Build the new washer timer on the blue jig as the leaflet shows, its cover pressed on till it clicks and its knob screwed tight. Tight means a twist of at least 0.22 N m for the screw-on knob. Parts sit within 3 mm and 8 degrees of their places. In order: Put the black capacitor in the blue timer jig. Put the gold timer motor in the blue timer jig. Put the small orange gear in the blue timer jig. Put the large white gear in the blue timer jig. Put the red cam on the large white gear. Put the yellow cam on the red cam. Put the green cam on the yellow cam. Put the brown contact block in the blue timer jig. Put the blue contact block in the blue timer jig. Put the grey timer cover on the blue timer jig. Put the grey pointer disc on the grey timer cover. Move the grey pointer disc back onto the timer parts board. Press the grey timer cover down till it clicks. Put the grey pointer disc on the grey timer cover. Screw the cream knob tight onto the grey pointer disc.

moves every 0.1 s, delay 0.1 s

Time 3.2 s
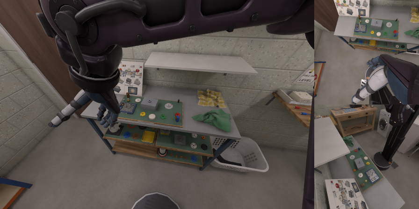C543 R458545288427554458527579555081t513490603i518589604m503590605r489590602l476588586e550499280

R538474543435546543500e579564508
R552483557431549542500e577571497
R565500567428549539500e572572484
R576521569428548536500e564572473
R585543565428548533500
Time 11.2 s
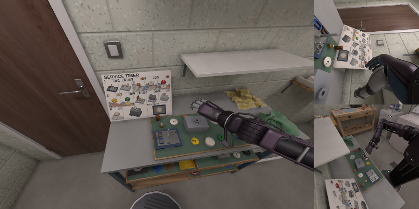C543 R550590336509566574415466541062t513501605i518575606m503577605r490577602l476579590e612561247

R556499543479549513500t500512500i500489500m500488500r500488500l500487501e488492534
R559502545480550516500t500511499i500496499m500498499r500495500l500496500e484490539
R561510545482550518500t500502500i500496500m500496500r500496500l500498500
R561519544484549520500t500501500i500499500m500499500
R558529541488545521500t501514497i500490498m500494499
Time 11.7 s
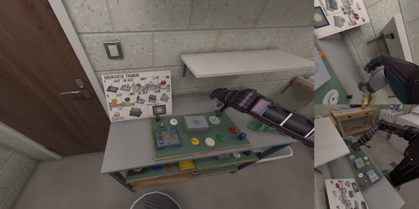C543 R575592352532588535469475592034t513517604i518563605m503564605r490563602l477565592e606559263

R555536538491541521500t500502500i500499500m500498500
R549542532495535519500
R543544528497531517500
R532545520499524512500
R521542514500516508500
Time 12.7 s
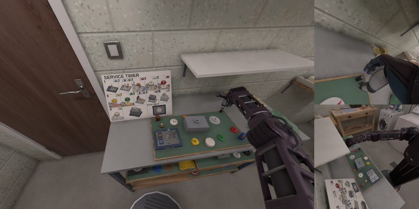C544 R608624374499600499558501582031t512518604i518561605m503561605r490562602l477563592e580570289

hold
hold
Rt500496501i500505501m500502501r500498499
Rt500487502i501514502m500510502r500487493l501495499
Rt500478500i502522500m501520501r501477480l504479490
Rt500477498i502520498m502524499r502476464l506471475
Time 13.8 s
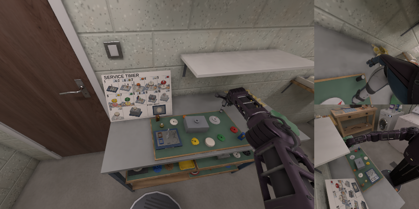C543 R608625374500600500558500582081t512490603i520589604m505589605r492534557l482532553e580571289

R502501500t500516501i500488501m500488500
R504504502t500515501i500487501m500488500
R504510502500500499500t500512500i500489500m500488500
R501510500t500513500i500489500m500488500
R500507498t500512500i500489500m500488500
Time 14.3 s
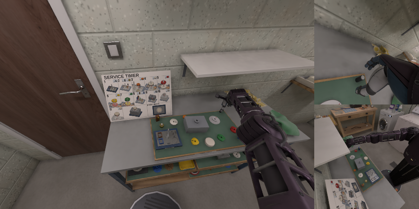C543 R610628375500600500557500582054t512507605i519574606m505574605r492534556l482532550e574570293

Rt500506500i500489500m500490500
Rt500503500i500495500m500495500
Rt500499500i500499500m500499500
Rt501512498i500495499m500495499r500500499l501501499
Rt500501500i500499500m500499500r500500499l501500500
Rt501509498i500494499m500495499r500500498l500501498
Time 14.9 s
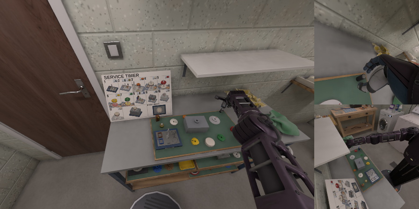C543 R610629374500600500558500582035t512516605i519563606m505563605r492534556l482532550e572571294

Rt500502500i500496500m500496500r500500501l500500501
Rr500500501
Ri500497500m500496501
Rt500501501i500496501m500496501
Rt500502500i500496500m500496500
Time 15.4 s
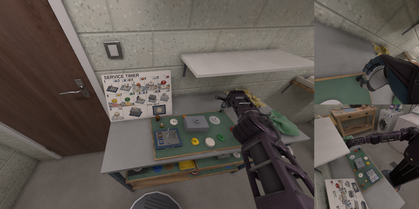C543 R610629374500600500558500582020t513524604i519556605m505556605r492534556l482533550e572571294

Rt500503501i500495500m500495500
Rt500504500i500494500m500495500
Rm500495500
Rt500505500i500495500m500495500
Ri500494500m500494500
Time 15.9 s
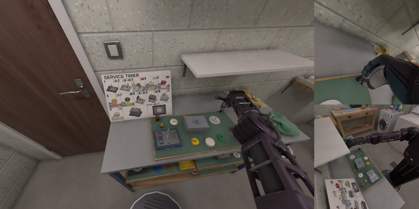C543 R610629374500600500558500582010t513527605i520550606m505550605r492534556l482533550e572571294

Rt500502499i500498499m500499499
Rt500508497i499496498m500497498r500500499l500500499
Rr500500498l500500498
Rt501510498i499495499m500496499r500500497
Rt501507498l500500498
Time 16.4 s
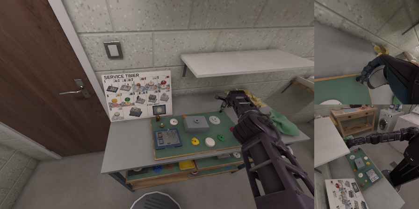C543 R610629374500600500558500582004t513530604i519546605m505547605r492534555l482533549e572571294

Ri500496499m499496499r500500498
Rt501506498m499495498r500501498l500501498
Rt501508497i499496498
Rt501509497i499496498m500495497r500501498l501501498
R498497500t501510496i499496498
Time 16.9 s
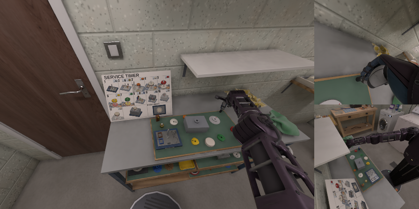C543 R610629374500600500558500582000t513532604i520543605m505545605r492534552l482534547e572571294

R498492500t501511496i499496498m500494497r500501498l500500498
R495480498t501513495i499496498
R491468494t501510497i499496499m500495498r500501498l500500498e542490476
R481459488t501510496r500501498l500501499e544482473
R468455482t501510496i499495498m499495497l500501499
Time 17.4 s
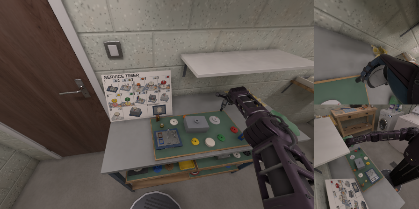C544 R609624374501600500558500582000t513533603i520543604m505545605r492535549l482534544e581569289

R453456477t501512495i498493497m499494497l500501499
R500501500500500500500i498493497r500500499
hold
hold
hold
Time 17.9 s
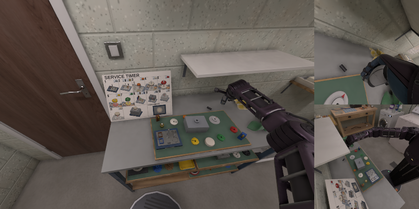C543 R604615372501600500558500582000t513538602i519542605m505541603r492536547l482535543e588566285

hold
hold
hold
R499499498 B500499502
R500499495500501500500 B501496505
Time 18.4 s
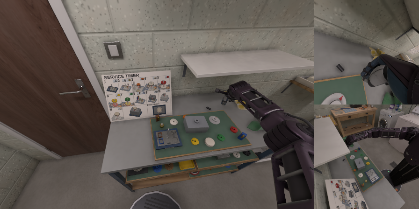C543 R604615372501600500558499582000t513538602i519542605m505541603r492536547l482535543e588566285

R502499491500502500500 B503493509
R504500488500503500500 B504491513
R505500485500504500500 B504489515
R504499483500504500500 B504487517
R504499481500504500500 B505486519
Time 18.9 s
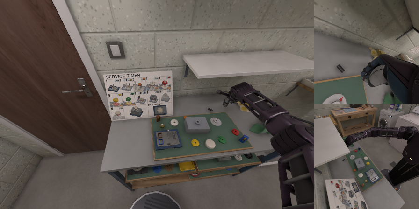C544 R605615368501600500560499580000t513538602i519542605m505541603r492536547l482535543e592566280

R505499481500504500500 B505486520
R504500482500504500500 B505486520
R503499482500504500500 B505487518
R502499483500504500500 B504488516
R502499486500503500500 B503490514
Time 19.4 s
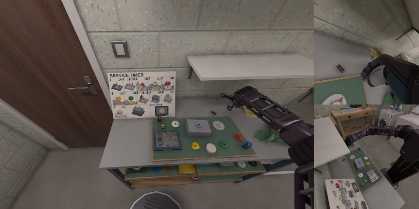C543 R608615359501600501566499575000t513538602i519542605m505541603r492536547l482535543e598566273

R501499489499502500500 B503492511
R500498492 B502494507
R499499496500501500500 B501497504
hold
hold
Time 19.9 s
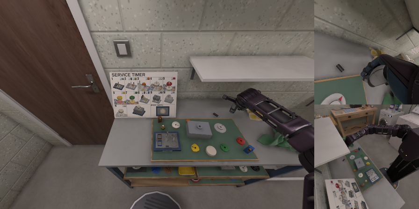C544 R609615355501600500568500573000t513538602i519542605m505541603r492536547l482535543e601566269

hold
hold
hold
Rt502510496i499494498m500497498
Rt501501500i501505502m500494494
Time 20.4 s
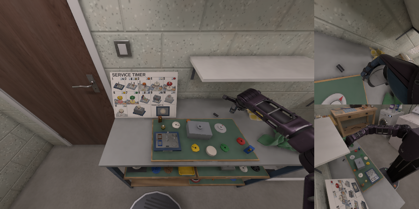C543 R609615355501600500569499573000t513538602i519542605m505541603r492536547l482535543e601566269

Rt500483505i500522504m499490482r500499501l500500501
Rt498466504i495539501m499491469r500497503l501498502
Rt498459501i495536499m500498466r500497505l501498505
Rt500470498i495525496m501504477r500499506l500499504
Rt501480496i496512496m501503491r500500505l500499503
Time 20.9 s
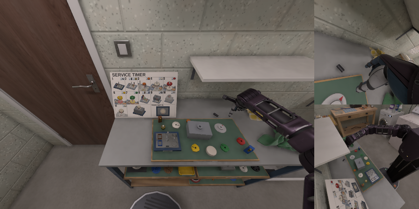C543 R609615355501600500569499573041t512503606i516580607m504533569r492533551l482533546e601566269

Rm501502497
Rl500500501
Rt500504500i499498500r500500501l500500502
R498499501502501502500t500516501i499488500
R497499504505502505500
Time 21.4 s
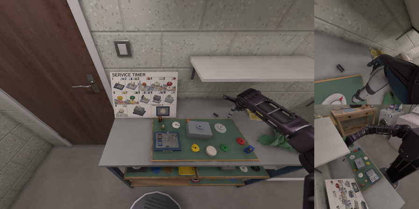C543 R609615355501600500569499573057t513491603i513584605m505536563r492533555l482533549e601566269

R495502511511505511500t500513500
R493506517517507517500t500512500i500492499
R492515520521508520500t500513500i500488500
R492525520522508520500t500511500i500488500
R493534516518507516500t500503500i501497500m500500499
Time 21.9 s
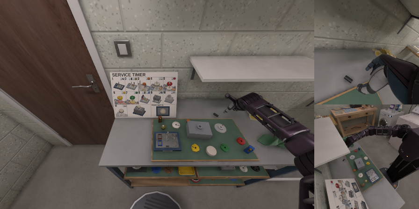C543 R606619362479595524575500566024t513515605i512565605m505536563r492533555l482533550e601571268

R494537510513505511500t500499500i500498500
R496531505507502505500t500500499i500496500
R498521501t501508498i501489498m500500498r500501498l501500499
R499511500t500501500i500499500m500500501r500501500l501500500
Rt500507500i501494499m500500499r500500499
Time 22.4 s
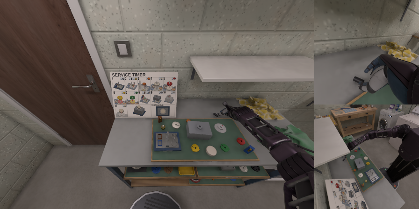C543 R604632367469587539579500562014t513520603i513556604m506536561r492534555l482533549e597581268

Rt499498501i499504501m500500501r500500501l500500501
hold
hold
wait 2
R499498499
hold
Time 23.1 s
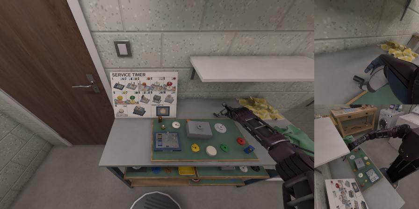C543 R604633367469587539579500562016t512519604i513559605m506536562r492534555l482533550e597582268

hold
R499499499
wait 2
R499500499
R499502500
R499504501
R498505502
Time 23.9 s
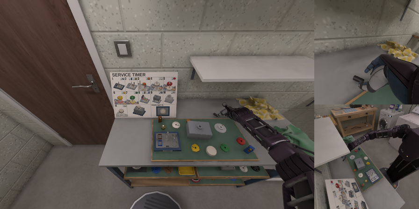C543 R604634367469587539579500562016t512519604i513559605m506536562r492534555l482533550e597582268

R498505502500499500500
R498505502
R497505502
R497505501
R497505501
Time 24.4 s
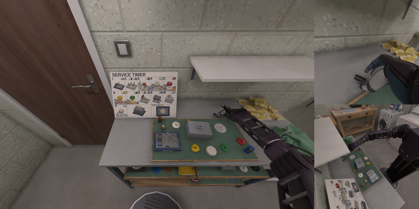C543 R604636368469587539578500563016t512519604i513559605m506536562r492534555l482533550e595583270

R497505501
R497505501
R497505501
R498505501
R499504500
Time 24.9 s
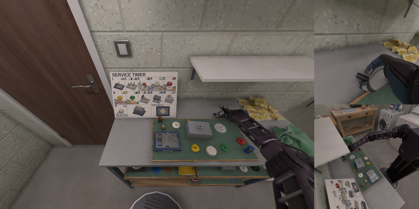C543 R603639369469587539578500563016t512519604i513559605m506536562r492534555l482533550e593584271

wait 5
R498500500
hold
hold
Rt500505500i500495500
hold
Ri500495500
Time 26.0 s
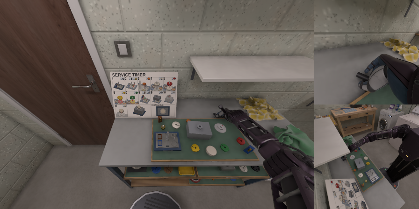C543 R603640369469587539578500562014t513521604i513558606m506536562r492534555l482533550e592585272

Rt500504500i501494500
R499500499t500503500i501494500
Rt500503500i501494500
Rt499504500i500494500
Rt499504500i500494500
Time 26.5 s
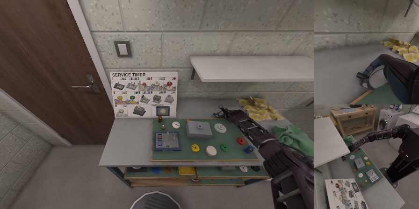C543 R603640369469587539578500563005t513525605i514550606m506536562r492534555l482533550e592585272

Rt499502499i500496498
Rt500507498i501492497m500500499r500500499l500500499
Rt501511496i502488495m500500497r500500497l500500498
Rt501514496i502487495
R499496500t501515495i503487494m500500497l501500498
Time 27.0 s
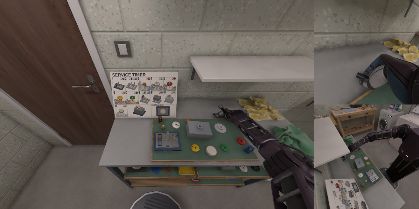C543 R603640369469587539578500563004t513526604i513548605m506536561r492534554l482533549e592585272

R499492500t500510497i501491496m500500497r500500498l501500498e504493499
R500482498499498498500t500509497i501493497r500500498
R500475496496496496500t501506498i500495498m500500497r500500498l500500498
R502470493492491492500r500500498l500500498
R502472490487487488500t501507498i501493498m500500498
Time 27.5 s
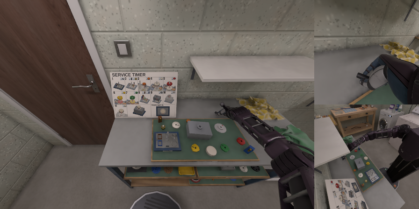C543 R603635368470588536577500564003t512527604i513549605m506537557r492534551l483533546e595581271

R503479486483482482500t501509498i501492498m500501498r499501498l500501499
R503487483481479477500t501507498i501493498l500501499
R503494481481476474500t501506498i501494498
R503497480482476472500t501507498i501492497r500501499l500501499
R503499479485475470500t501506498i501494498
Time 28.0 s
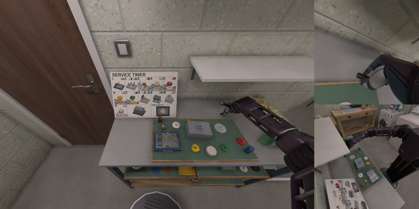C543 R606627360497600502551499586004t513526604i513548605m506538554r491535549l482534544e598572272

R503499478487476469500t501507498i501494498e508490493
R503500477490476468500
R502501477492476467500t501508498i501493498
R503502476495476467500t501507498i501495498
R503502476498476468500t501508498i501493498
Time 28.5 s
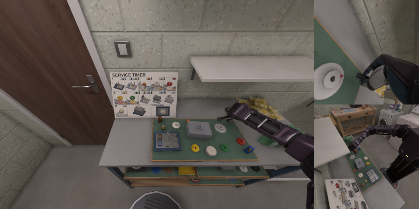C543 R609627350550587494513499599004t513526604i513548605m506538554r492535548l482535544e602569267

R503502478500479471500t501507498i501494498
R502503481502482476500t501508498i501493498
R501504487502487482500t501506498i501494498
R500508491501491489500
R500510496501496494500
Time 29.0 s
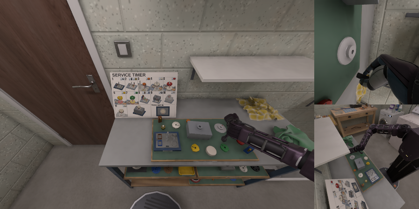C543 R612628342579560514482500598004t513526604i513549605m506538554r492535548l482535544e607571258

R500512498
R499509500
R499504499
hold
hold
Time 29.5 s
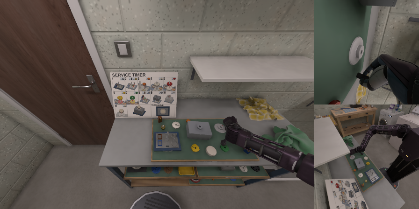C543 R612632341580557516480500598004t513526604i513548605m506538554r492535548l482535544e606573257

hold
R499499500
hold
R499498500
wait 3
R499500500
R499502500e500498502
